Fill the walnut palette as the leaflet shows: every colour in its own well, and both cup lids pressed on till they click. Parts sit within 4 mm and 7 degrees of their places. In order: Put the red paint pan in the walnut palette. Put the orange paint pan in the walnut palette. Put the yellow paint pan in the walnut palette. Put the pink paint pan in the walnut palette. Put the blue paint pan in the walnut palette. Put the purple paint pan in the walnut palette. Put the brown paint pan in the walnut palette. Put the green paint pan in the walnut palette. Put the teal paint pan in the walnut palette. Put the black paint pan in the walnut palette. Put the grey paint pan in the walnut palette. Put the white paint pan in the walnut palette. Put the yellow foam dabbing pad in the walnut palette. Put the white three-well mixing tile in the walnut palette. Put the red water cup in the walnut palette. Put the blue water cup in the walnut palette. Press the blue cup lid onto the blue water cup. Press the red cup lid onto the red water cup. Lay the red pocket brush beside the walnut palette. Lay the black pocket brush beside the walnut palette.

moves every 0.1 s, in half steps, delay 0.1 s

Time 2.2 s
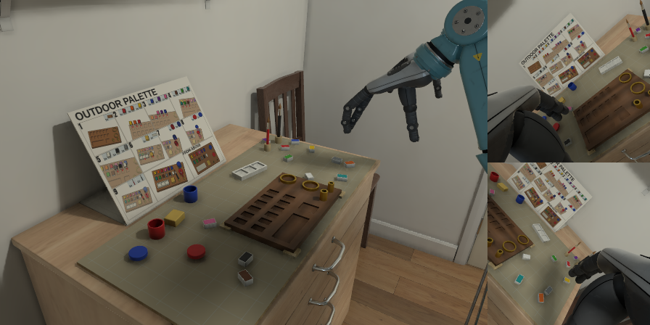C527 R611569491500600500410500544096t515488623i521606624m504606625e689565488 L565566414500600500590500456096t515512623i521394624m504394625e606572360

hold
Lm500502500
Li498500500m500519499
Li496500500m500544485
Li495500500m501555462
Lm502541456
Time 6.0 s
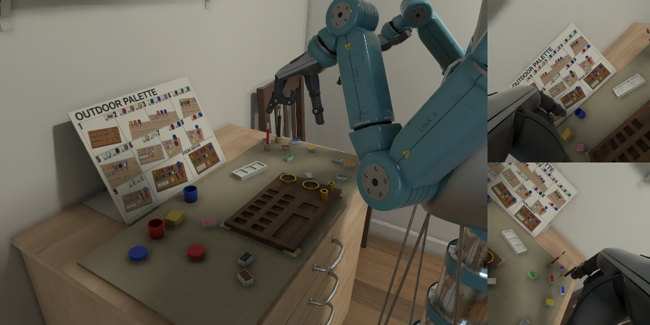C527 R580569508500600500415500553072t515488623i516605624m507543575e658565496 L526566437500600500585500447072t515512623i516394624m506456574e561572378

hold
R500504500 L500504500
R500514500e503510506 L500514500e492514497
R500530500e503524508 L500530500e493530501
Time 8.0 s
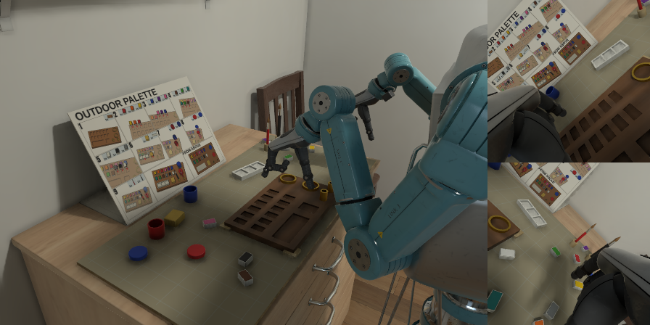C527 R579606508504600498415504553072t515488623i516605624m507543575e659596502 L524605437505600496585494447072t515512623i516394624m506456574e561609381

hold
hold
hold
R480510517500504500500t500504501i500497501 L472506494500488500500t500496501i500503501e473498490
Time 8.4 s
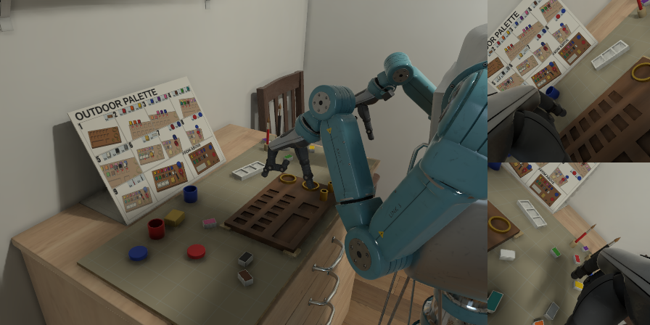C527 R579606508504600498415504553072t515488623i516605624m507543575e659596502 L524605437505600496585494447072t515512623i516394624m506456574e561608381

R460520534500510500500t500509501i499491501 L442512490501476501500t500491501i500509501e445494479
R455520537501518501500t500512501i500489501 L418516486501468501500t500489501i500511501e426490469
R462516530501522501500t500513500i500488500 L407518483501464501500t500487500i500512500e432486475
R467514527501524501500t500512500i500487500 L402516482501460501500t500488500i500513500e453486487
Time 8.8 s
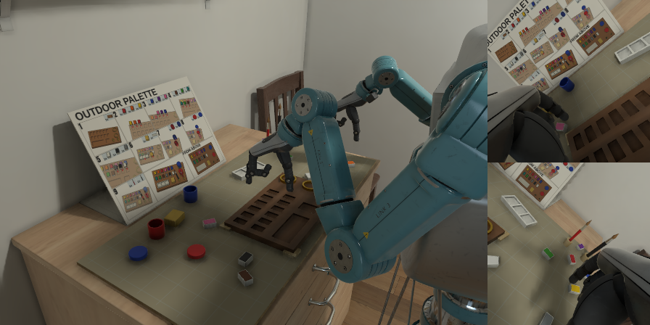C527 R571609514503600497421504561056t515498624i515595625m507543575e653597503 L511608435505600498593495463057t515502624i516405625m506456574e551607377

R467514527501524501500t500513500i500487500 L400518482501460504500t500488500i500513500e467486499
R467516527501524501500t500514500i500487500 L401518483501462504500t500486500i500513500
R467516527501524501500t500513500i500488500 L401520483500462503500t500496500i500503500
R467514527501524501500t500510500i500488500 L401518483500460503500t500487499i500511499m500500498
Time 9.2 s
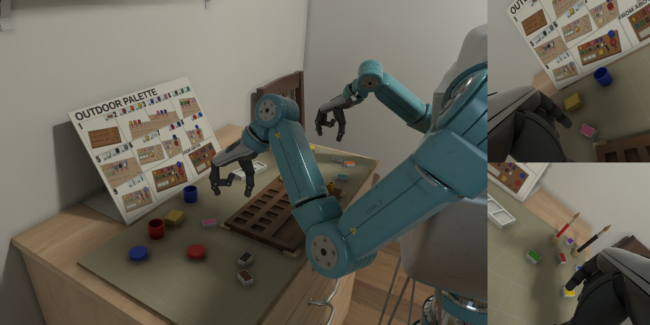C527 R564612520502600497433503574032t515514624i515579625m507543575e644599502 L490612432504600500600496491033t515487624i516421625m506456574e542604376

R466514525501524501500t500509500i500495500 L401518483500460506500t500499500i500504500m500501500
R466514525501524501500t500501500i500496500 L401518483500462506500t500497500m500500501
R469514525501524501500t500502500 L404518483499462504500t500497500i500504500m500500501
R469514525503524500500t500501500i500497500m500500499 L414516484500466503500t501486498i501514498m500500498
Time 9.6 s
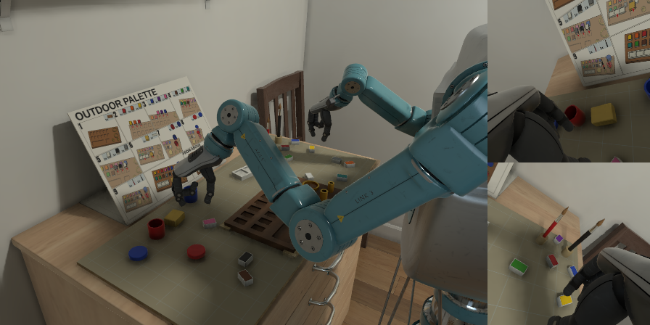C527 R557615526501600498447503585020t515522624i515570625m507543575e635600501 L469616428502600500598498520026t515483624i516426625m506457574e535598380

R467514527503524500500t501510498i501490498m500500497 L432514489500472503500t500499500i500501500m500499500
R467514527501524501500t500501500i500499500m499500500 L460508494500484503500i499495501m500500501
R467514527501524501500t499500500 L487502499500494503500
R469514525501524501500t499497501m500500501
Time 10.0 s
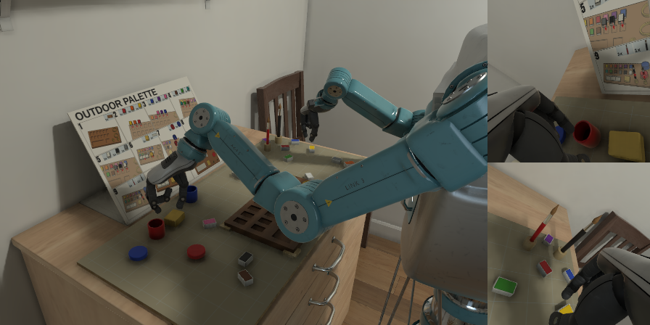C527 R550618532501600498463502593013t516527624i516565625m506543573e626600499 L457618426501600500593499536022t515479624i516428625m506456574e529591385

R466514525501524501500
R466514525503524500500
R467514527503524500500
R467514527501518501500
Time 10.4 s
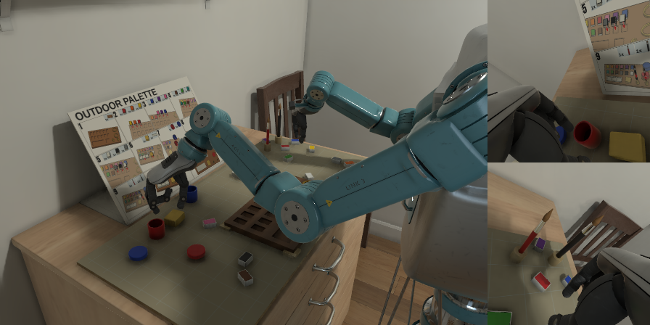C527 R543621537501600499480501598016t515525625i516568625m506543574e616598498 L457618426500600500593500537024t515480624i515426626m506457575e529592385

R467514527501512501500
R467514527501508501500
R470514524
R480508514
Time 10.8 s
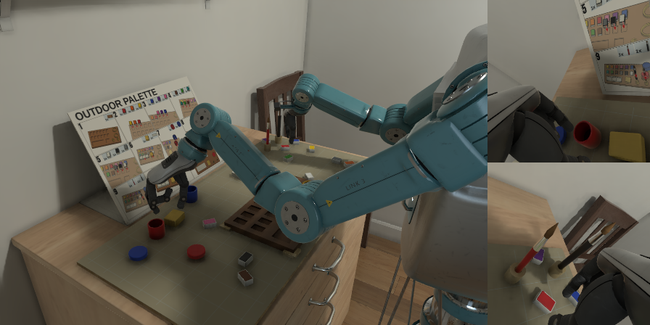C527 R536624543500600500489500599016t515525625i516568625m506543574e608595497 L457618426500600500593500537024t515480624i515426626m506457575e529592385

hold
hold
hold
hold
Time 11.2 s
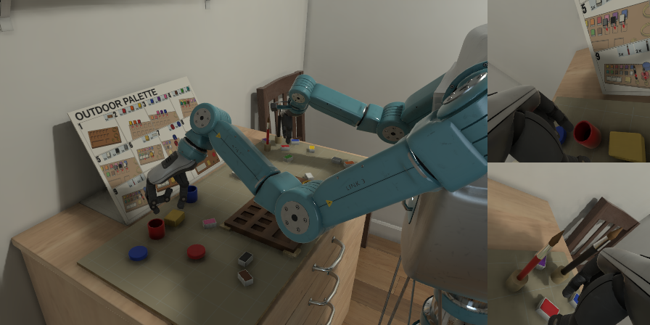C527 R535625544500600500489500599016t515525625i516568625m506543574e606594497 L457618426500600500593500536024t515480624i515426626m506457575e529592385

R501522499
R503542497t500504500i499498500
R503540497t500507500i499496500
R500522500i500495500
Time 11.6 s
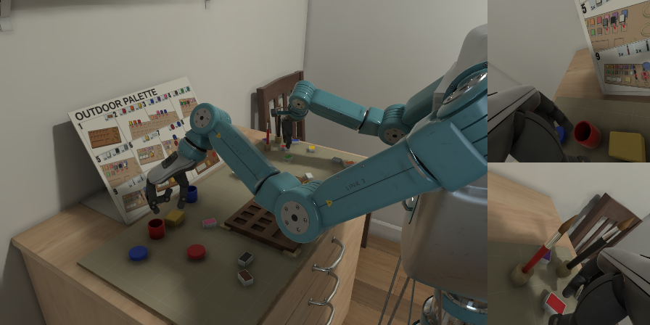C527 R535631544500600500489500599014t515526625i515567625m506543574e607595496 L457618426500600500593500536024t515480624i515426626m506457575e529592385

R500510500t500505500i500495500
Rt500505500i501495500
R500500500t500502500i500499500
R499498499t501506498i501493498
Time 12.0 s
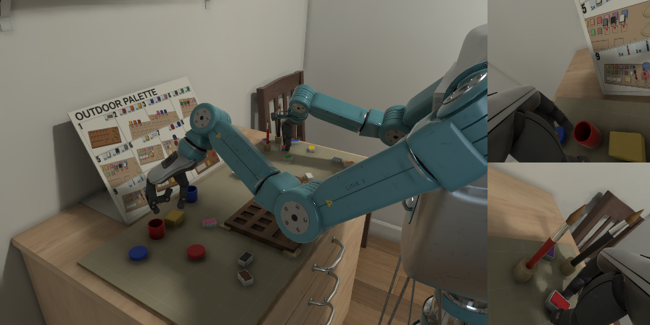C527 R535632544500600500489500599007t515532625i515563626m506543574e607596496 L457618426500600500593500536024t515480624i515426626m506457575e529592385

R500490494t501513495i502487495m500500497
R503478486t502518493i503482493
R507474473500492500500i503483494m500500497
R508474460499482499500m500500497e524510504
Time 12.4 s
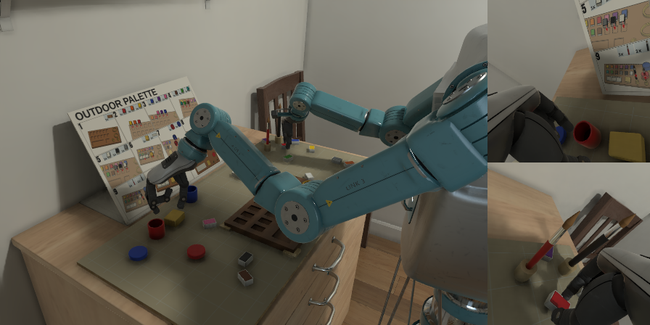C527 R535629542499600500488500599005t515533624i516561625m507543571e607596495 L457618426500600500593500536024t515480624i515426626m506457575e529592385

R508478452499472499500m500500497e533512507
R507482448497464500500m500500497e535512504
R504484448497460500500
R503488446497460500500m500500497
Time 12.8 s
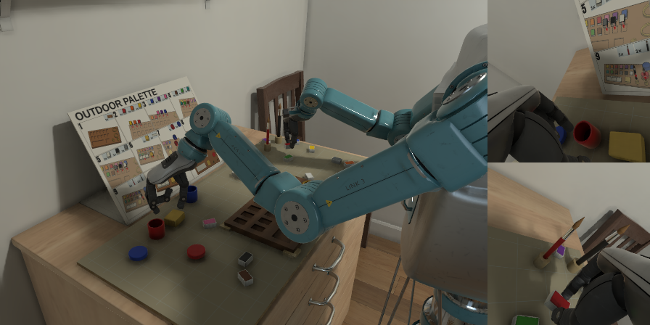C527 R537625531500600499466501594004t515534624i516562625m507543568e614598496 L457618426500600500593500536024t515480624i515426626m506457575e529592385

R501490448497462500500
R500490446497462500500
R499492445497462500500m500501497
R497494446497462500500
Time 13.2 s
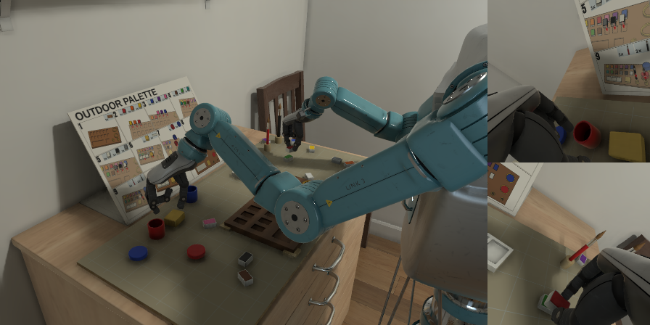C527 R537623520500600498441502581004t515534624i516562625m507543565e619600496 L457618426500600500593500536024t515480624i515426626m506457575e529592385

R494494446497460500500
R493494445497460500500
R493494445499462499500
R491496446497462497500
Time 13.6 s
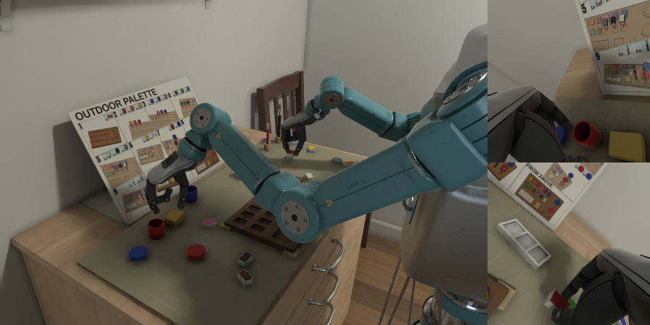C527 R536621508501600497420503560005t515534624i516562625m507544563e622601497 L457618426500600500593500536024t515480624i515426626m506457575e529592385

R489496446496462499500
R487496448497462500500
R486498446499460499500
R484498448499460499500
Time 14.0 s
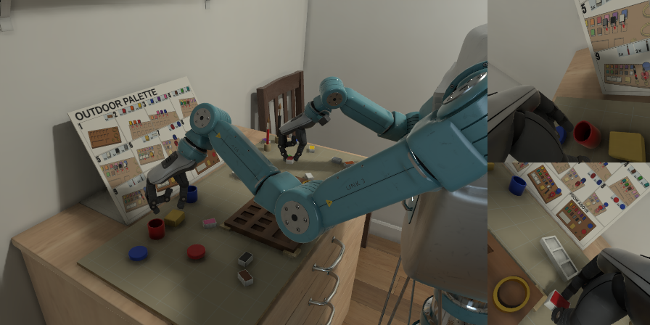C527 R534621497503600496407504536005t515534624i516562625m507544563e621600497 L457618426500600500593500536024t515480624i515426626m506457575e529592385

R483498446496462499500
R483498446497462500500
R482500448499462499500
R480500449499462499500
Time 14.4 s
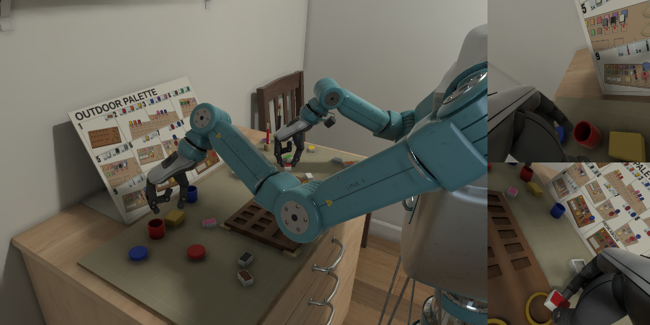C527 R530620485505600496400506507005t515534624i516562625m507544563e618599497 L457618426500600500593500536024t515480624i515426626m506457575e529592385

R477500449499460499500
R477500449499460499500
R476502451499462499500
R473502451499462499500
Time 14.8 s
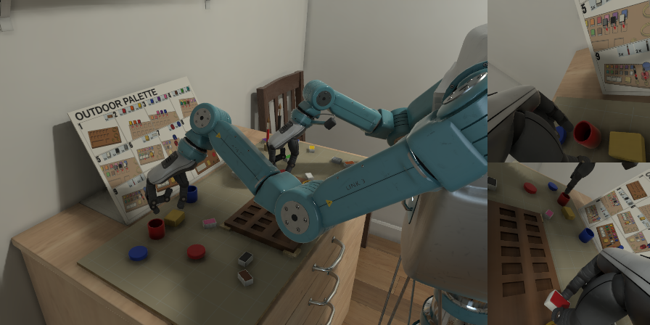C527 R525620474508600498403507479005t515534624i516562625m507544563e611597496 L457618426500600500593500537024t515480624i515426626m506457575e529592385

R473502451499462499500
R472504452499462499500
R470504453500462497500
R469504455500462497500
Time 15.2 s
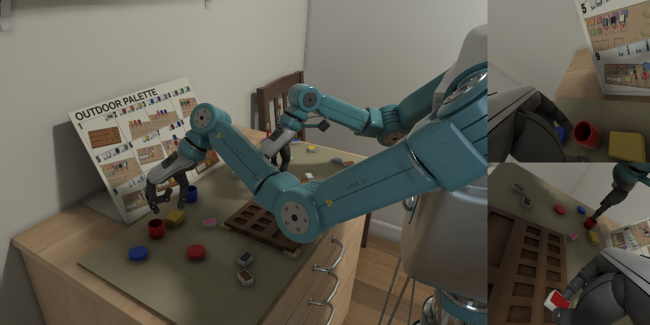C527 R520621464510600500413508452005t515534624i516562625m507544563e602594493 L457618426500600500593500537024t515480624i515426626m506457575e529592385

R467506453499460499500
R467508453499460499500
R466508458501462499500
R466512460501464499500
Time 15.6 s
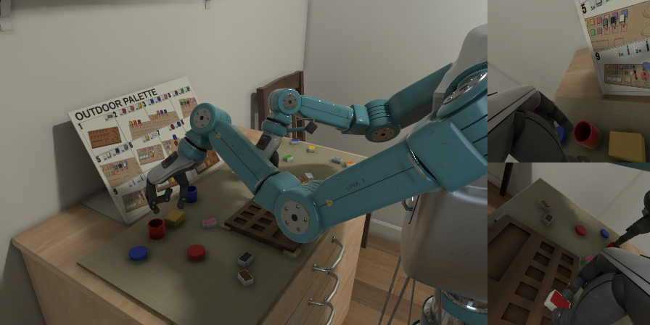C527 R513623454511599503430510429005t515534624i516562625m507544563e591589488 L457618426500600500593500537024t515480624i515426626m506457575e529592385

R467518462500468500500e453464470
R472522469500476500500e460464477
R482514484500488500500
hold
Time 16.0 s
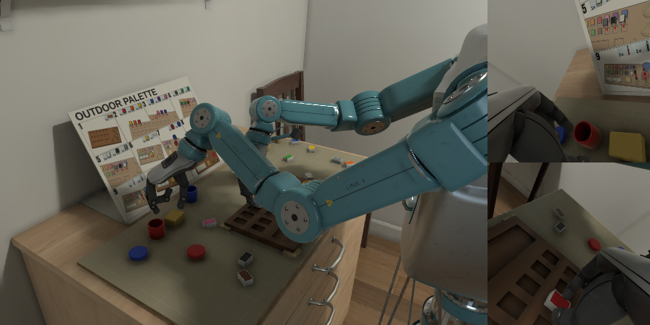C527 R506627447511599506447511416005t515534624i516562625m507544563e581581482 L457618426500600500593500537024t515480624i515426626m506457575e529591385

hold
hold
hold
R499506501
R497510503499500501500e500498506
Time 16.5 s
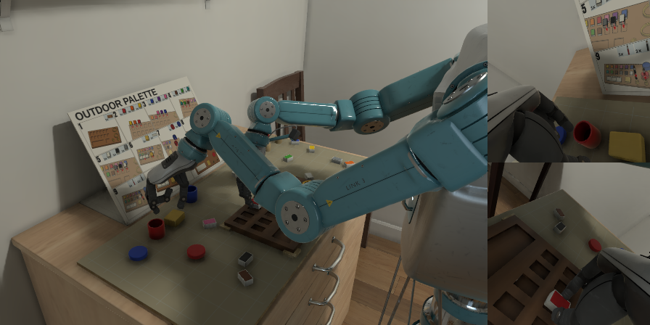C527 R506627447511599505447511416005t515534624i516562625m507544563e580580481 L457618426500600500593500536024t515480624i515426626m506457575e529591385

R496510501e497492506
R494506503499500501500e497492506 L499500501
R500506503494500511500t503516495e517514517
R508508503489500523500
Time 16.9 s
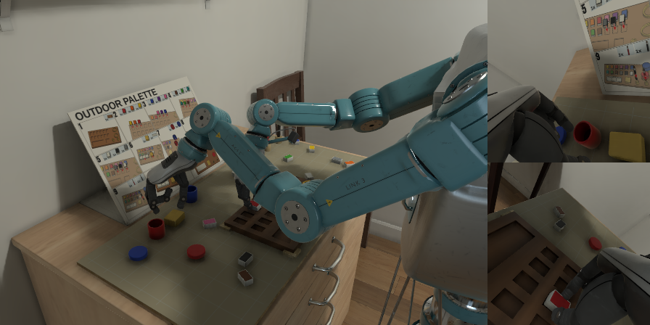C527 R505628448510599505447509416005t515534624i516562625m507544563e579579482 L457618426500600500593500536024t515480624i515426626m506457575e529591385

hold
R504502501496500507500
hold
hold
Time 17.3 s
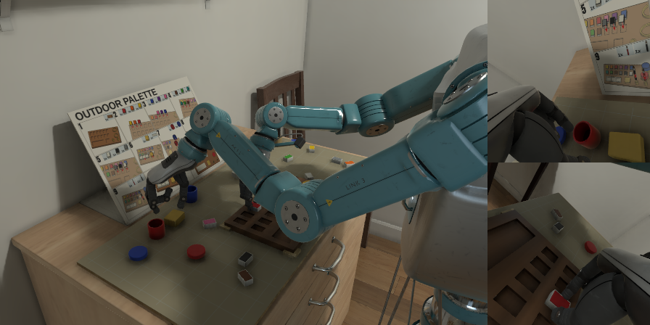C527 R506629448500600499447499415005t516534624i516562625m507544563e585584486 L457618426500600500593500536024t515480624i515426626m506457575e529591385

hold
hold
R499500499t502512496i502487495
Rt500504499i500495499
Rt500499500i500501500
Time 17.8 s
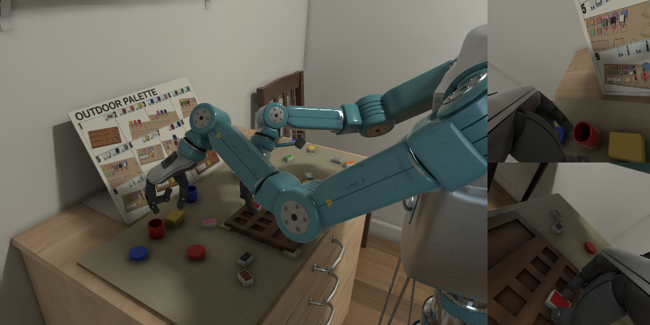C527 R506629448500600499447499415005t516533624i516562625m507544563e585584486 L457618426500600500593500536024t515480624i515426626m506457575e529591385

Rt500499500i500501500
Rt500498500i500502500
R500496500t500498500i500502500
R504480501t500494500i500505500m500500502
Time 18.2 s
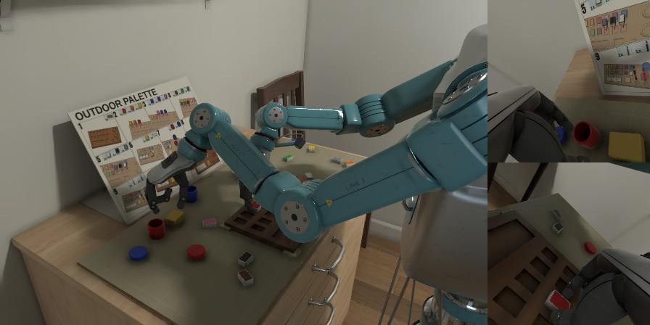C527 R506629448500600499447499415008t516531624i516564625m507544563e585584486 L457618426500600500593500536024t515480624i515426626m506457575e529591385

R513462510t500496500i500503500m500499505
R534458531500506500500t500492500i500507500m500500506
R557464551500512500500t500492500i500507500m500500506
R571474562501518499500m500500506
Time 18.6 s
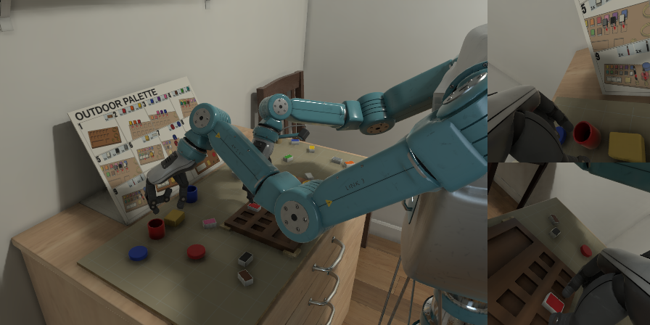C527 R509623450499600499445499416016t516526624i516569625m507544567e588585490 L457618426500600500593500536024t515480624i515426626m506457575e529591385

R575482564500524497500
R575488564499526499500
R574492565499526499500m499500501
R575494566499526499500
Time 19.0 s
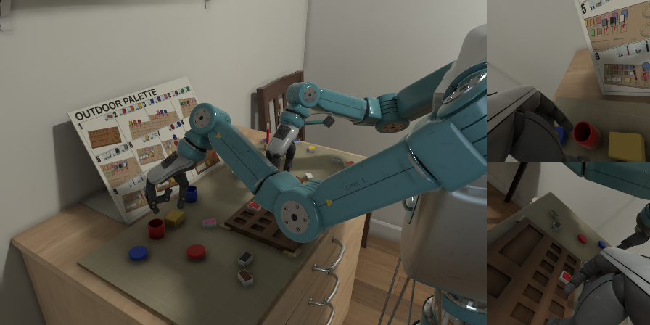C527 R524618464499600500432499426025t515520624i516574625m507544573e605589503 L457618426500600500593500536024t515480624i515426626m506457575e529591385

R575496566501526499500m500500501
R574498565501526499500
R574498565499526499500i499500500
R575500566499526499500
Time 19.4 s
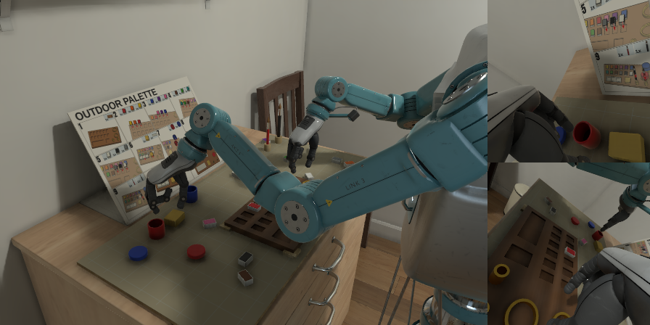C527 R540617478499600500419499441025t515519624i516575625m506544574e625589511 L457618426500600500593500536024t515480624i515426626m506457575e529591385

R576502565500526500500
R575504564501526499500
R574506565500526497500
R574508565499526499500
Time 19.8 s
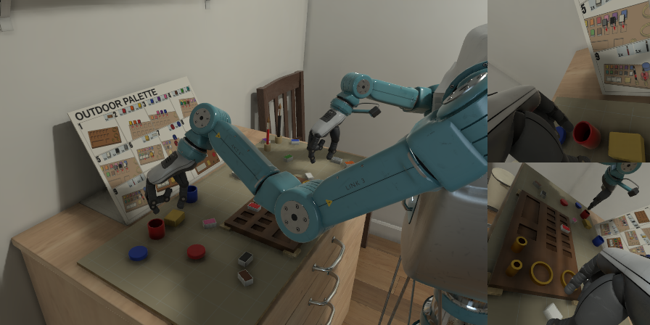C527 R556617492499600500409499458025t515519624i515575625m506544574e646583517 L457618426500600500593500536024t515480624i515426626m506457575e529591385

R575510566500526500500
R574514565500522500500
R572520564501516499500
R559526554
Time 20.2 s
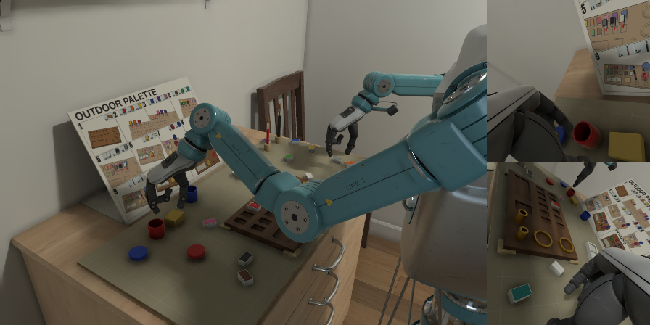C527 R572620505499600500403499475025t515519624i515575625m506544574e667569519 L457618426500600500593500536024t515480624i515426626m506457575e529591385

R545530540
R525522523
hold
hold
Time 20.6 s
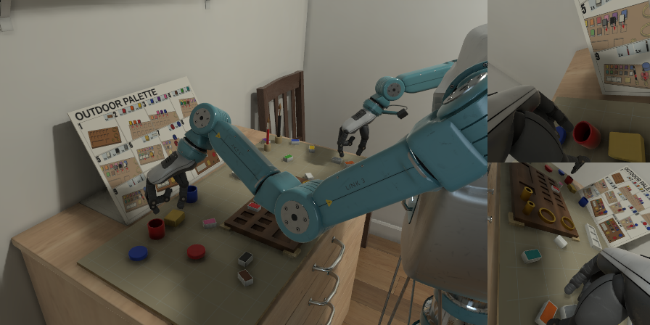C527 R582625514500600500402500478025t515519624i515575625m506544574e674555521 L457618426500600500593500536024t515480624i515426626m506457575e529591385

hold
R500524500
R503544500t499502500i500497500
R503540500t499505500i500495500
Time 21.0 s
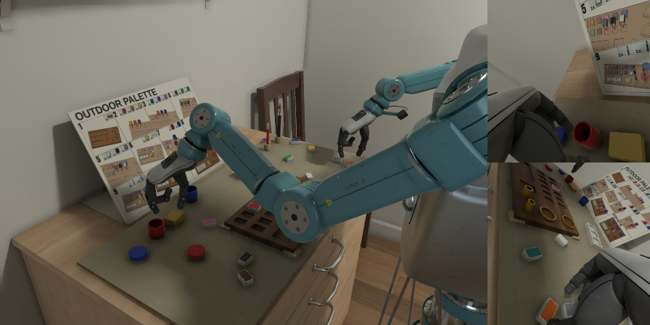C527 R582627514500600500402500478025t515519624i515575625m506544574e674557520 L457618426500600500593500537024t515480624i515426626m506457575e529591385

R500522500500500500500t500504500i500495500
R499510499t500504500i500495500
R500502500t500503500i500495500
Rt500503500i500495500
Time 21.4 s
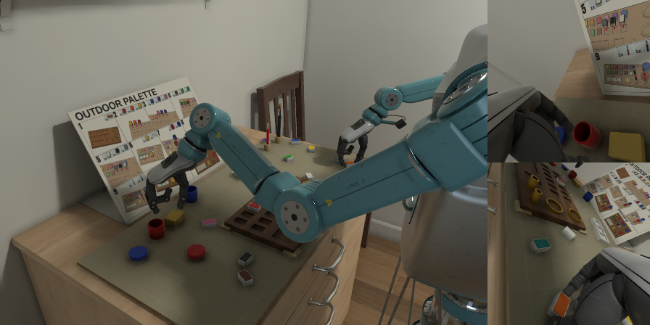C527 R582633514500600500402500478018t515524624i515570625m507544574e674562519 L457618426500600500593500536024t515480624i515426626m506457575e529591385

Rt500504500i500495500
Rt501505499i501494499m500500499
R500498500t501512497i502488496m500500497
R497490497t502518495i503482494
R490478490m500500497
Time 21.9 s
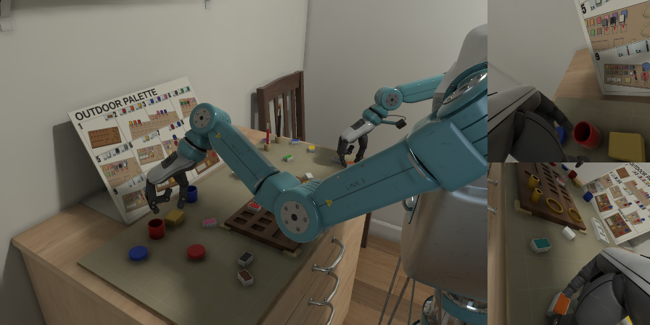C527 R583632514500600500402500478015t515525624i515566625m507544573e674562519 L457618426500600500593500536024t515480624i515426626m506457575e529591385

R477472480500504500500t501519495i502483495m500500497
R462472467499510499500m500500497
R443472449497516497500m500500497
R431472436497522497500
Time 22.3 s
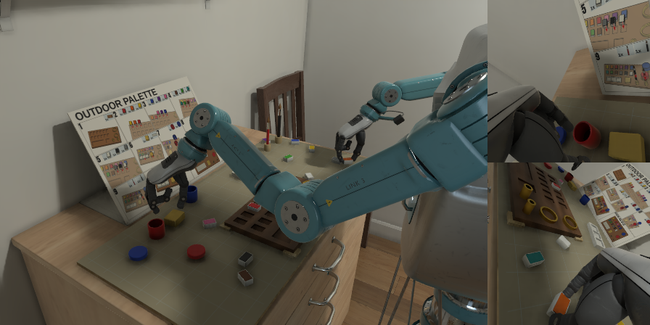C527 R578627510500600500402500481014t515526624i515566625m507544569e671566519 L457618426500600500593500537024t515480624i515426626m506457575e529591385

R422476431496524499500t502518495i503482494m500500497
R419482428497524500500
R419486428499524499500m500500497
R421486427497524497500
